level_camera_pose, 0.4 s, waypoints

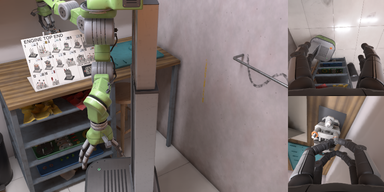R -601 753 1972, 9 99 12, -79 0 62, 6, tips 18 -11 145, 18 11 145, -18 4 145, -18 -6 145. L -144 857 896, 0 100 0, -88 0 -47, 126, tips 18 74 147, 18 -74 147, -18 -74 147, -18 74 147. Base. Camera 1782, 1 54 84, 100 -2 0
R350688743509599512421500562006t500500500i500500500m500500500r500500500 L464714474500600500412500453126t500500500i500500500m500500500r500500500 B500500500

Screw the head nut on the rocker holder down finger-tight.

R351688740522598503486500599000t500526485i500463475m500463471r500537472
